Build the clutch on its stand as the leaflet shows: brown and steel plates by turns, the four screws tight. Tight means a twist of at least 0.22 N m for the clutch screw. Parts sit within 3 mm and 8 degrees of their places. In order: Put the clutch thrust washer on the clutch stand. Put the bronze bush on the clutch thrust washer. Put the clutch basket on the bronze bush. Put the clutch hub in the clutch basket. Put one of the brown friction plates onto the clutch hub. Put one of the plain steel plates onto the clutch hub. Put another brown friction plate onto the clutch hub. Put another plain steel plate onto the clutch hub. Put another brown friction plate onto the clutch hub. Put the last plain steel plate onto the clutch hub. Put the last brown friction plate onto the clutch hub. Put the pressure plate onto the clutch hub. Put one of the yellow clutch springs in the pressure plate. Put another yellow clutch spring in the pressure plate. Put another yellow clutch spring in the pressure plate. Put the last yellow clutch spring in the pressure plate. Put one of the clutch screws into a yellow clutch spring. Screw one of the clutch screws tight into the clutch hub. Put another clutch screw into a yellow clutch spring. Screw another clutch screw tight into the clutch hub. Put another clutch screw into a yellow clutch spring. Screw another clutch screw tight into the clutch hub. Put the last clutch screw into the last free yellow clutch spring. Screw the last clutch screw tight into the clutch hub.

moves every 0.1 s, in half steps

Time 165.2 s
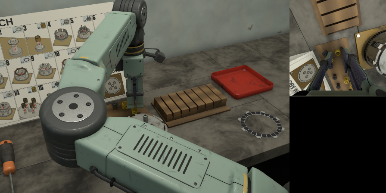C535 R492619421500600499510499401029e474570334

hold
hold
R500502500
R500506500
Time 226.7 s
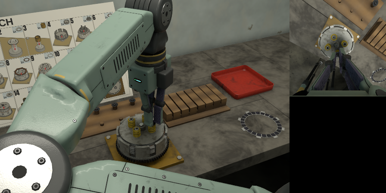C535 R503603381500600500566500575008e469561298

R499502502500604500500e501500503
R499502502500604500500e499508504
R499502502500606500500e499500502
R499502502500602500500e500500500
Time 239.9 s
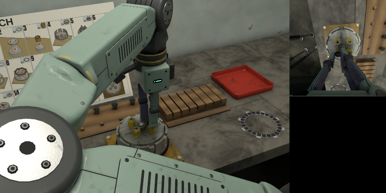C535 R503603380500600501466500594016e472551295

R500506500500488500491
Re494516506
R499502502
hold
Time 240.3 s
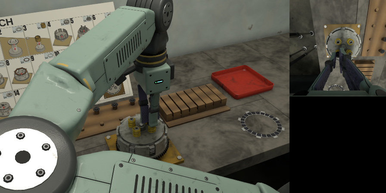C535 R503604380500600500464500593008e471554296

hold
R500504500500500500497
hold
hold
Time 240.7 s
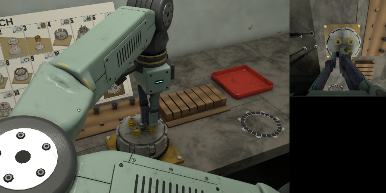C535 R503604380500600500464500593007e471554297

R497502501500524500500
R498504499500552500500
R500504500500578500500
R499504502500598500500
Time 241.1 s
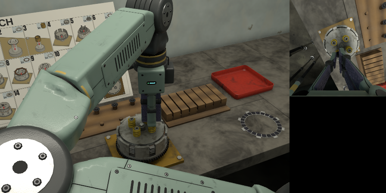C535 R503604380500600500506500600006e469558297

R499504502500608500500e495520509
R499504502500610500500e498512506
R500504500500608500500e502498501
R499504502500608500500e499504502
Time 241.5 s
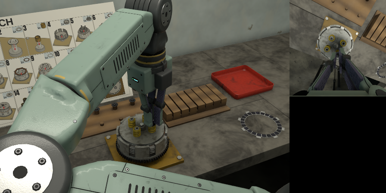C535 R503604381500600500576500565006e469561299

R500502500500608500500e501496498
R500502500500608500500e498504499
R500502500502608501500e501494496
R499502502500608500500e500502500
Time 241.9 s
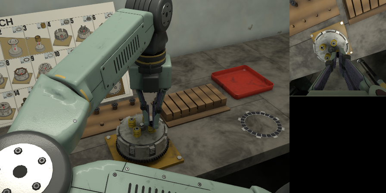C535 R503604381500600500600500491006e469561298

R500500500500610500500e503494499
R500500500500610500500e499504502
R500500500500606500500e501496498
R502502501500608500500e497506501
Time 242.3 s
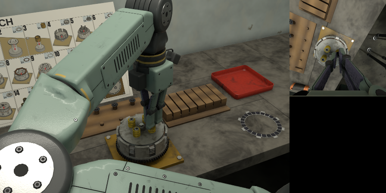C535 R503604381500600500562500422006e469560299

R502502501500608500500e498502499
R502502501500608500500e497504501
R500502500500608500500e501498498
R500502500500610500500e501502498
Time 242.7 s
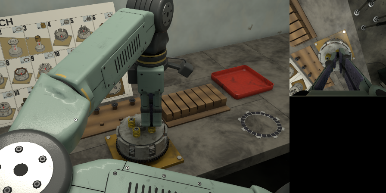C535 R503604381500600500487500401006e469561299

R500502500500608500500e501500498
R500502500501608498500e498502499
R500502500501608498500e501498498
R500502500500606500500e500502500
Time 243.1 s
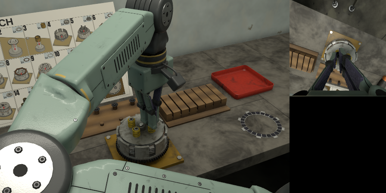C535 R503604380500600500420500440006e469560299

R500502500500608500500
R500502500500604500500e497506501
R500502500500588500500e501496496
R500502500500566500500
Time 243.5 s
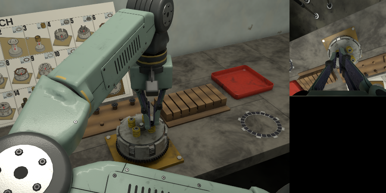C535 R503604380500600500400500505006e468562299

R499502502500536500500
hold
hold
R499500502500500500509
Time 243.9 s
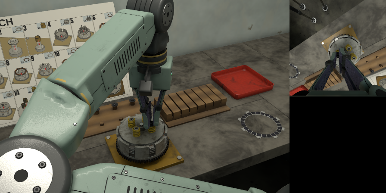C535 R503604380500600500401500516006e468563300

R499498502
R499496502
R498496499500494500500
R500498500500474500500
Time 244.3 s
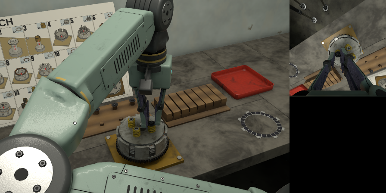C535 R503603380500600500401500512015e468563300

R500498500500450500500
R500498500500424500500
R500500500500404500500e514456484
R500500500502394501500
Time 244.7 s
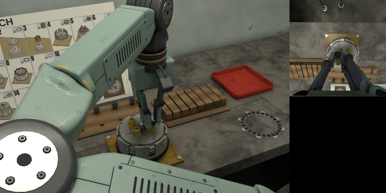C535 R503603380500600500411500454015e470556298

R500500500500394500500e510472491
R498500499500394500500e504488495
R499500502501392498500e501498498
R500500500500392500500e501496498
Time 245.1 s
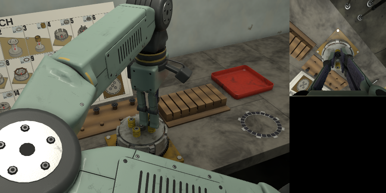C535 R503603381500600500472500404015e472552296

R500500500500390500500e500498500
R500500500500394500500e501496498
R500500500500392500500e498508499
R498500499500394500500e501498496
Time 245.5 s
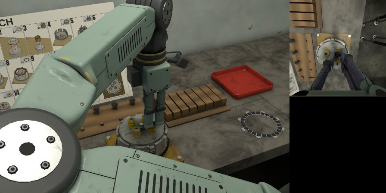C535 R503603381500600500548500412015e472552296

R498500499500392500500e499502497
R501500498500392500500e501500498
R503502499500394500500e497506501
R500500500500394500500e501496498
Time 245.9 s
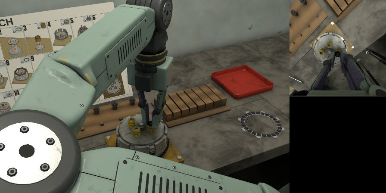C535 R503603381500600500596500474015e472552296

R500500500500394500500e500498500
R500500500500392500500e497506501
R500500500500392500500e500502500
R500500500500392500500e500498500
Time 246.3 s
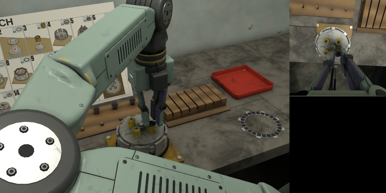C535 R503603381500600500586500551015e472552296

R500500500500394500500e502496501
R502500501500394500500e497506503
R500500500500392500500e502498501
R500500500500390500500e500500500
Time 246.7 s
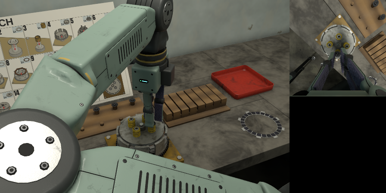C535 R503603381500600500523500597015e472552296

R500500500500394500500e505492497
R502500501500414500500e500498500
R500500500500434500500e497508503
R500502500501464498500
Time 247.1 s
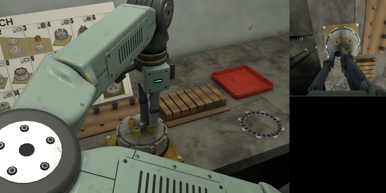C535 R503603381500600500467500594015e472552296

R498504499500486500492
R500504500500498500500
R500504500
R500504500
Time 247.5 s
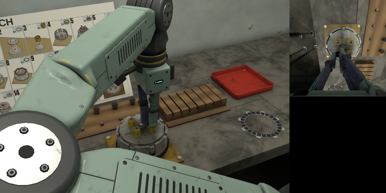C535 R503604380500600500464500593008e472552296

R500504500500500500497
hold
hold
hold
